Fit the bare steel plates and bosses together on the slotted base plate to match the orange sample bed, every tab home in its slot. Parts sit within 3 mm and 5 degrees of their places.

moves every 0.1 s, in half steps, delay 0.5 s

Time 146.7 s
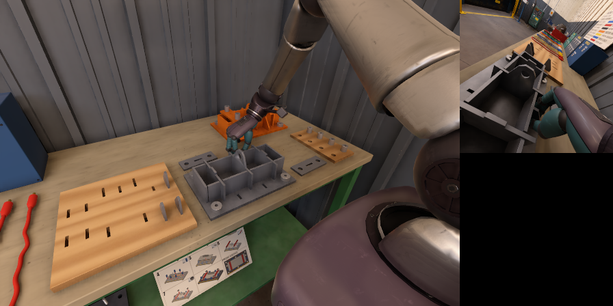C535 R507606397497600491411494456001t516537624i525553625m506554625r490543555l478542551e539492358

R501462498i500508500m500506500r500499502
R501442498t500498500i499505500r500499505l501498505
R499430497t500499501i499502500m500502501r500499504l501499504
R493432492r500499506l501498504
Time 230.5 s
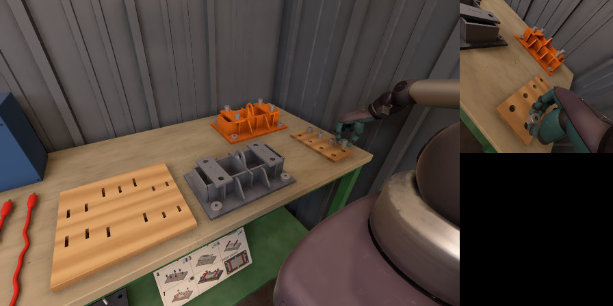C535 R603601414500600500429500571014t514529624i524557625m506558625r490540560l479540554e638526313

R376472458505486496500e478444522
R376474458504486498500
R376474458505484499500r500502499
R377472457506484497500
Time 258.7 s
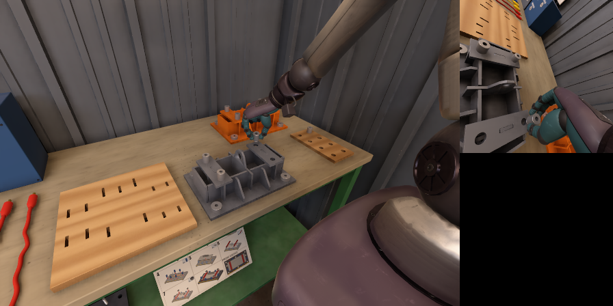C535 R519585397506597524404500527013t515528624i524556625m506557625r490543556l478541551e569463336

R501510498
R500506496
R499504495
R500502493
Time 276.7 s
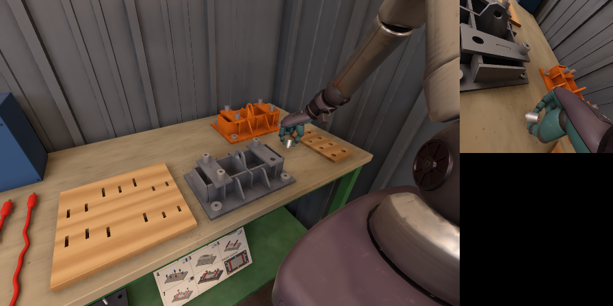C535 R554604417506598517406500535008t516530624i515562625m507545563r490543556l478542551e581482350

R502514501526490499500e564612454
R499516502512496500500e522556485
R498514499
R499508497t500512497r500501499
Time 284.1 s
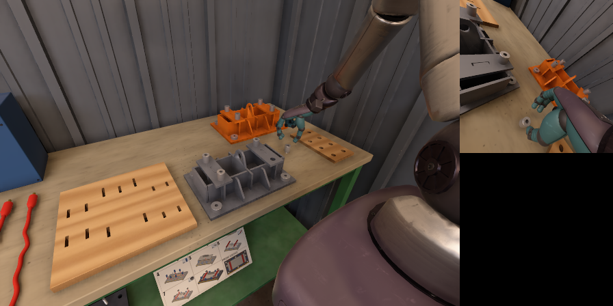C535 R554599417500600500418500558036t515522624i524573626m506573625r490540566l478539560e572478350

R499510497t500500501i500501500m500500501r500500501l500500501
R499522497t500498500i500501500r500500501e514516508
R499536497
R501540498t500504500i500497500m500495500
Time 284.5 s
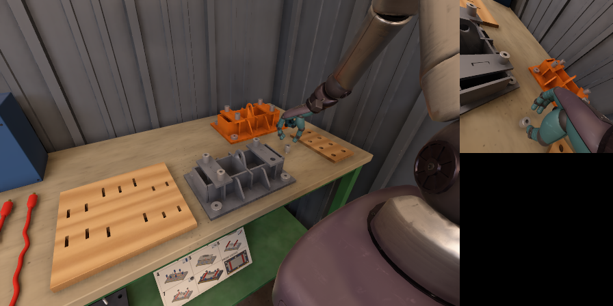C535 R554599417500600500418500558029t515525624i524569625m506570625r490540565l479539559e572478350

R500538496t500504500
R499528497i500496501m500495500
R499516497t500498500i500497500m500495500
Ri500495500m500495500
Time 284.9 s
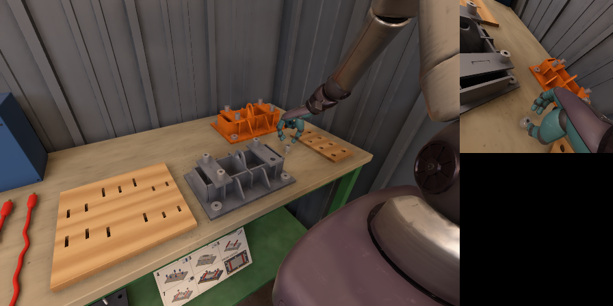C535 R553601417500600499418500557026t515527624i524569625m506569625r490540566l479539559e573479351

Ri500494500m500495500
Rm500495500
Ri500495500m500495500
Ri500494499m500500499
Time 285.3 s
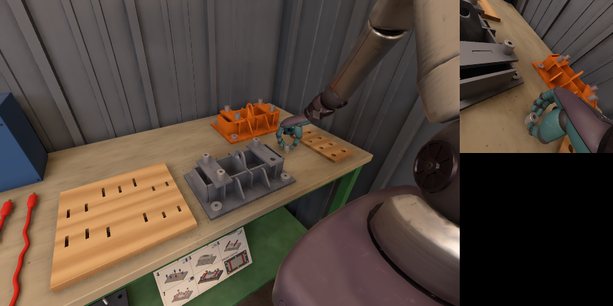C535 R554607417500600499418500558020t515529624i524566625m506564625r490540566l478539559e575484353

Ri500497500m500499499
R501496498t500508499i499498499m500497499r500500499
R501484498t501513497i499496498m500494498r500500497l501500497
R499468497t501509499i499498499m500496499
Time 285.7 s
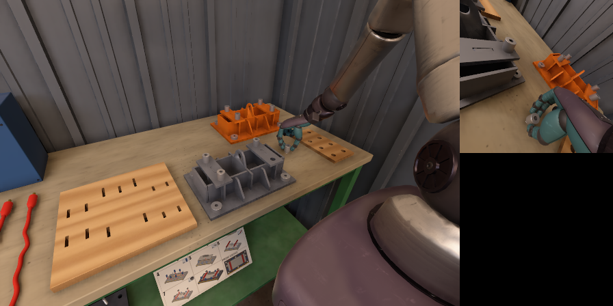C535 R553608417500600500418500558018t515526624i524560626m506558626r490540566l478539559e575484354

R497450494t501508498i499496498m500496498r500500497
R492438486503498499500t501509498i499495498m500495498r500500497l501500498
R485434473504494498500t500511497i499494498m500494497l501500498e488446461
R478434462505492496500t500512497i499494498r500500497l500500498
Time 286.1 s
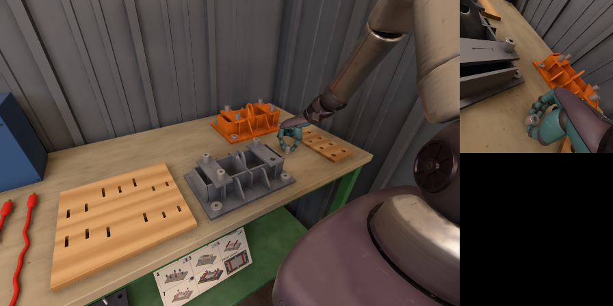C535 R553608417500600500418500558016t515526624i524557626m506557625r490540566l478539559e575484353

R472440449507488495500t501514496i498493498m499493497l500500498
R464448438510484494500r500501497l500500498
R458456425510482494500l500501498
R451462414511478493500i499492497r500501498
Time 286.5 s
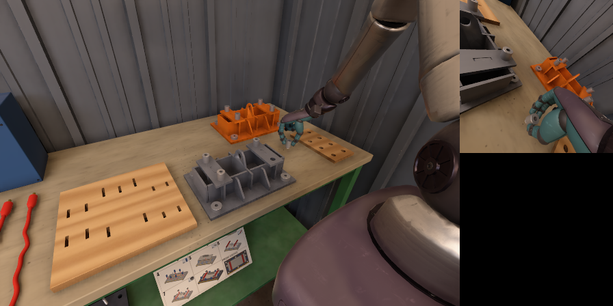C535 R553601416500600500418500557015t516527624i524558625m506556625r490540562l479539556e573479350

R444468401514476492500t500513496l500501499e502450437
R439474393516474493500
R440480392517474494500r499501499l500501499
R446488402515476495500
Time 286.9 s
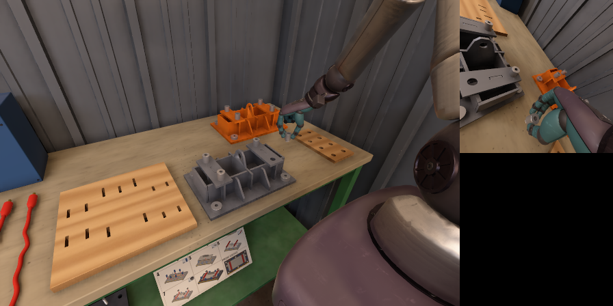C535 R549590408503600505414500552014t516528624i523558626m506556625r490540559l479539553e571469341

R458500425511482497500
R473508450508488498500t499514497i498493498r500502499
R487510474
R495506488500496500500
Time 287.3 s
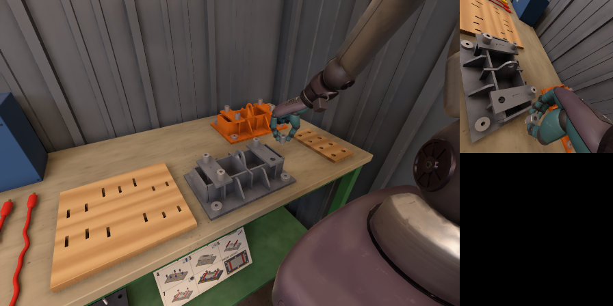C535 R539584392506599514408500539013t516528624i524557625m505555625r490541557l478541552e571459330

hold
hold
hold
hold
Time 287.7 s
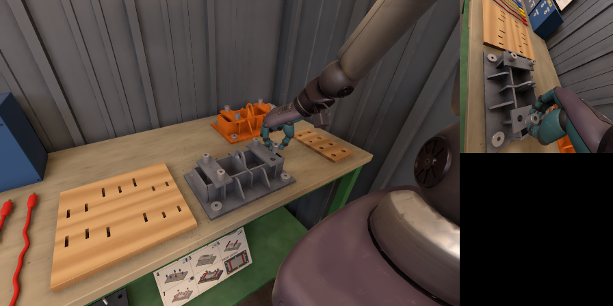C535 R531584379507597523404500528013t516528624i524557625m505555625r490542556l478541551e573456324

hold
hold
R501500498502500501500
R504504498504500505500
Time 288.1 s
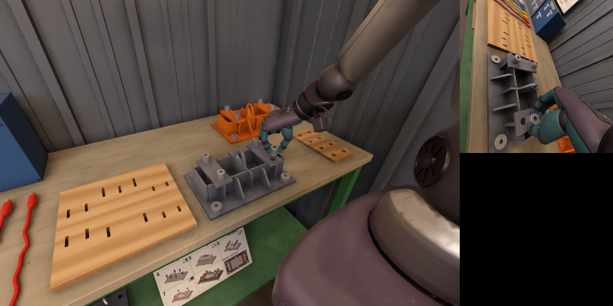C535 R530585377506597523403500526013t515528624i524558626m505556625r490543556l478541551e574456324

R504508498506500506500
R504510498
R501510498e520514509
R501510498
R499510497
R499510497
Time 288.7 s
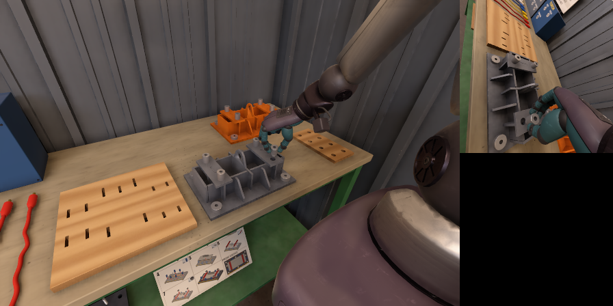C535 R530585377506597524403499526013t515528624i524558626m505556625r490543556l478541551e575457325

R499508497
R500504496
R501502494
R500500493
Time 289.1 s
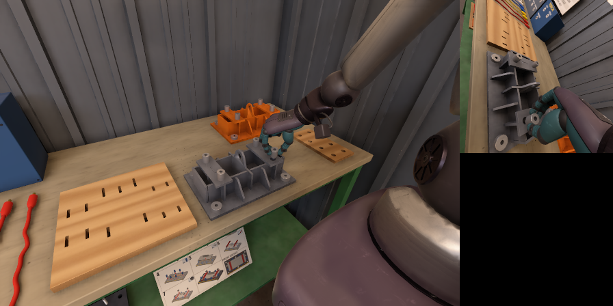C535 R531587377504597525404497526013t515528624i524558626m505556625r490543556l478541551e579459326

R500500493
R500500493497500501500t498514496i499493497m500493496
R500500496492500502500
R500500500484500504500
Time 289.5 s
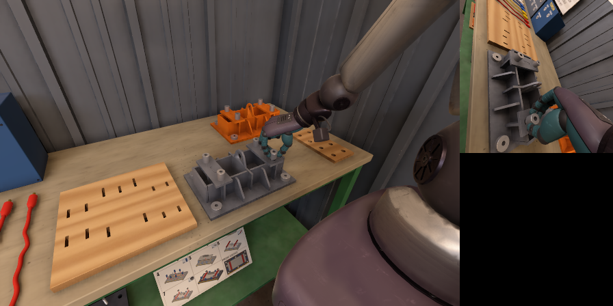C535 R530589377504597525403497526013t515528624i524558626m505556625r490543556l478541551e580460328

R501500505477500508500
R502502508473500507500
R503504511474500506500
R503506511476500505500t501514496i499495498
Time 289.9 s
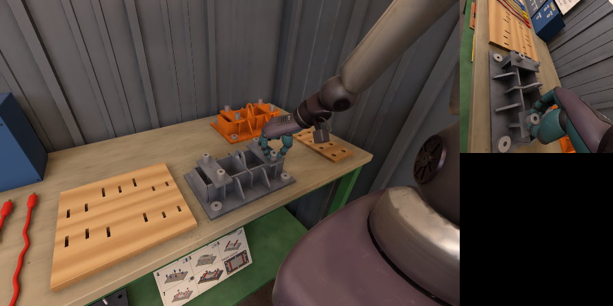C535 R530589376504597525404497526013t515528624i524557626m505556625r490543556l478541551e580461328

R505506507484500504500
hold
hold
hold
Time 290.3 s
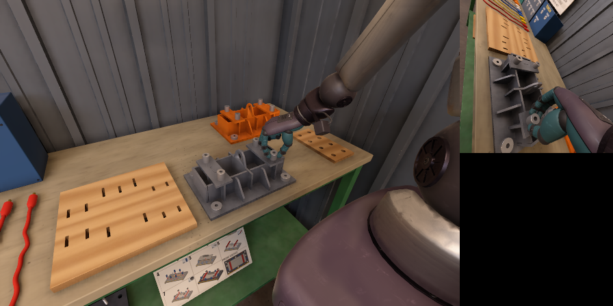C535 R530589377500599513404496527013t514528624i524557625m505556625r490543556l478541551e576461330

hold
Rt500507498i499497499m500496498
Rt500501500i500500501m500499500
Rt500498500i500502500m500502500
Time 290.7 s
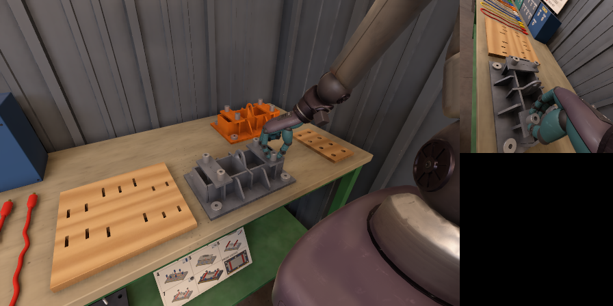C535 R531590378497600502404497527013t514528624i524557625m505556625r490543556l478541551e572462334

R501494498t500496500i500504500m500504500
R501484498t500495500i500509500m500510500r500499502l500499501
R499468497i500508500m500510500r500496504l500499504
R499446497t501502500m501506500r500499505l500499503
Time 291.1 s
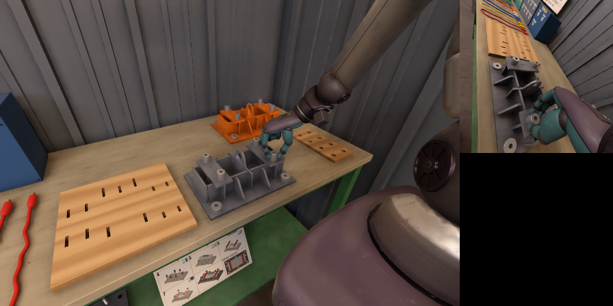C535 R531590378497600502404497527014t514528624i524557625m505556625r490543556l478541551e572462334

R497428498500498500500t501499500i499506500m501506500r500499503l501499505
R487414502500494500500t500496500i499507500m501507500r500501504l501499504e470460441
R474412506498490499500t500495500m500506500l501499504e469464445
R457416510498484499500i500503500r500500503
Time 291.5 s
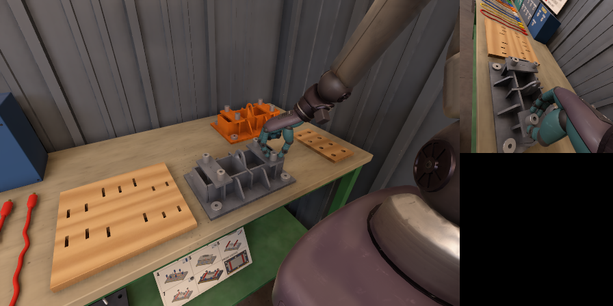C535 R531589378497600502404497527026t514523624i524564626m505564625r490542557l478541552e572462333

R443422511498478496500r500500502
R432428514498472496500l500500501
R429436515498472496500r500499501
R442450513498476499500r500499501
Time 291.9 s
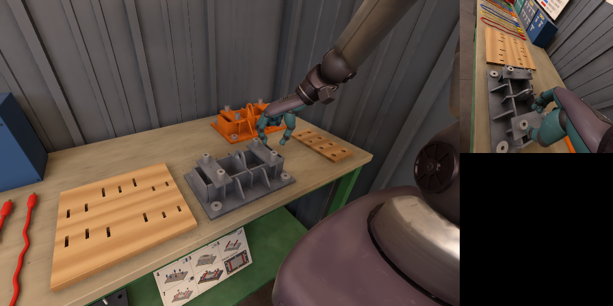C535 R529576379497600502403497525036t515521624i523572625m506573625r490541562l479539558e567455325

R458466508498482499500
R477482503
hold
R498496499
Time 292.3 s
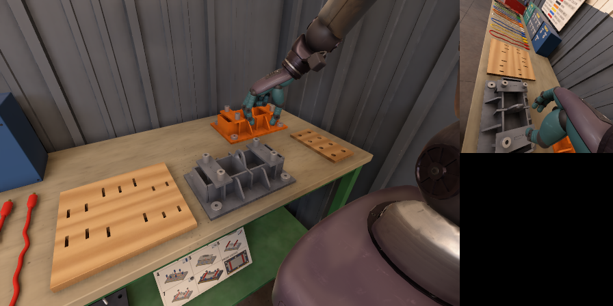C535 R519563381499600501401499511040t515519624i523574625m506574625r490541565l479539559e561451318

hold
hold
hold
hold
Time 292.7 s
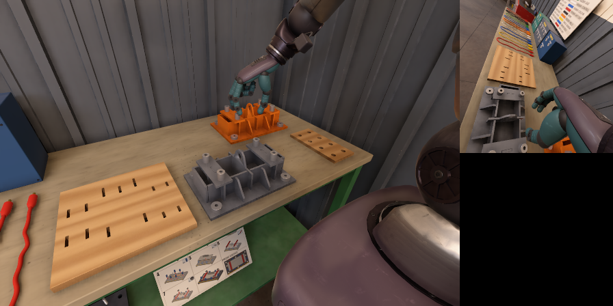C535 R512557383500600500400500501040t515519624i523574625m506574625r490540566l478539560e558451319

R503500499
hold
hold
R503498499
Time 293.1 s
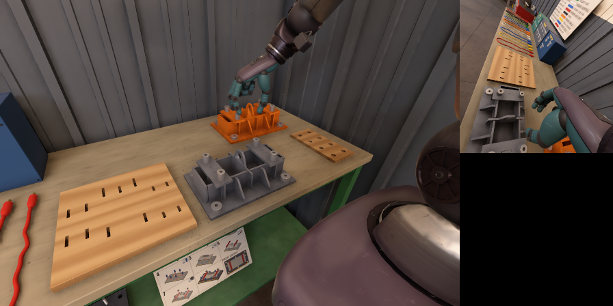C535 R511557383500600500400500501040t515519624i523574625m506574625r490540566l478539560e557451319

hold
hold
hold
hold
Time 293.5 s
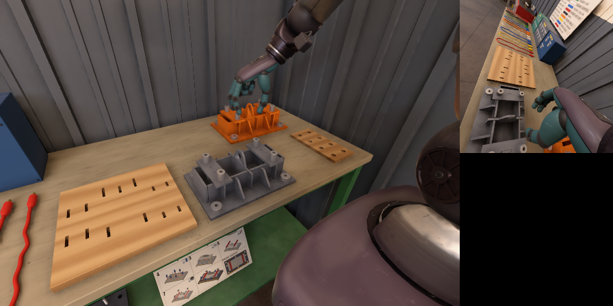C535 R511557383500600500400500501040t515519624i523574625m506574625r490540566l478539560e557451319

done
